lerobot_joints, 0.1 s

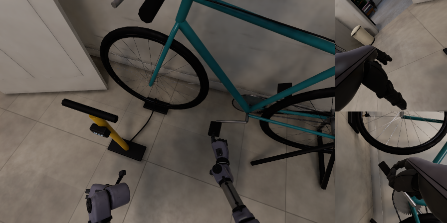R joints -16 5 78 68 22 -102, 388 -378 228, 44 -65 -61, 89 28 35, 0, tips 33 78 95, 27 111 121, 5 41 64, -11 37 59, -27 36 54. L joints -24 -4 120 138 84 -112, 285 267 327, -4 7 -100, -33 -94 -5, 96, tips 15 12 123, 26 -105 124, 5 -106 125, -16 -106 122, -40 -102 103. Torso joints 57. Base. Head -14 64. Camera 221 -14 1149, 43 -11 -90, -24 -97 0
{"right_j1.pos": -16.0, "right_j2.pos": 5.3, "right_j3.pos": 78.2, "right_j4.pos": 68.4, "right_j5.pos": 22.1, "right_j6.pos": -102.3, "right_grip.pos": 0, "right_thumb_x.pos": 33.1, "right_thumb_y.pos": 78.4, "right_thumb_z.pos": 94.7, "right_index_x.pos": 26.5, "right_index_y.pos": 110.9, "right_index_z.pos": 121.1, "right_middle_x.pos": 5.0, "right_middle_y.pos": 40.7, "right_middle_z.pos": 64.2, "right_ring_x.pos": -11.2, "right_ring_y.pos": 37.1, "right_ring_z.pos": 58.7, "right_little_x.pos": -26.8, "right_little_y.pos": 35.8, "right_little_z.pos": 54.4, "left_j1.pos": -24.0, "left_j2.pos": -4.0, "left_j3.pos": 120.0, "left_j4.pos": 138.2, "left_j5.pos": 83.9, "left_j6.pos": -112.2, "left_grip.pos": 100, "left_thumb_x.pos": 15.0, "left_thumb_y.pos": 12.0, "left_thumb_z.pos": 123.1, "left_index_x.pos": 25.9, "left_index_y.pos": -105.4, "left_index_z.pos": 124.4, "left_middle_x.pos": 5.0, "left_middle_y.pos": -106.2, "left_middle_z.pos": 125.3, "left_ring_x.pos": -16.1, "left_ring_y.pos": -106.4, "left_ring_z.pos": 121.7, "left_little_x.pos": -39.7, "left_little_y.pos": -102.0, "left_little_z.pos": 103.2, "t1.pos": 57.1, "forward.pos": 0.0, "left.pos": 0.0, "turn_left.pos": 0.0, "pan.pos": -13.9, "tilt.pos": 64.0}

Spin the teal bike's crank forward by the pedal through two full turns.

{"right_j1.pos": -12.5, "right_j2.pos": 7.8, "right_j3.pos": 66.8, "right_j4.pos": 67.4, "right_j5.pos": 21.7, "right_j6.pos": -98.7, "right_grip.pos": 0, "right_thumb_x.pos": 33.1, "right_thumb_y.pos": 78.4, "right_thumb_z.pos": 94.8, "right_index_x.pos": 26.5, "right_index_y.pos": 109.7, "right_index_z.pos": 121.1, "right_middle_x.pos": 5.0, "right_middle_y.pos": 40.7, "right_middle_z.pos": 64.1, "right_ring_x.pos": -10.8, "right_ring_y.pos": 37.1, "right_ring_z.pos": 58.6, "right_little_x.pos": -26.9, "right_little_y.pos": 35.8, "right_little_z.pos": 54.3, "left_j1.pos": -24.1, "left_j2.pos": -4.0, "left_j3.pos": 120.0, "left_j4.pos": 138.2, "left_j5.pos": 83.9, "left_j6.pos": -112.2, "left_grip.pos": 100, "left_thumb_x.pos": 15.0, "left_thumb_y.pos": 11.9, "left_thumb_z.pos": 123.1, "left_index_x.pos": 25.9, "left_index_y.pos": -105.4, "left_index_z.pos": 124.4, "left_middle_x.pos": 5.0, "left_middle_y.pos": -106.2, "left_middle_z.pos": 125.3, "left_ring_x.pos": -16.1, "left_ring_y.pos": -106.4, "left_ring_z.pos": 121.6, "left_little_x.pos": -39.7, "left_little_y.pos": -102.0, "left_little_z.pos": 103.2, "t1.pos": 57.1, "forward.pos": -0.1, "left.pos": -0.1, "turn_left.pos": 0.0, "pan.pos": -13.9, "tilt.pos": 64.0}
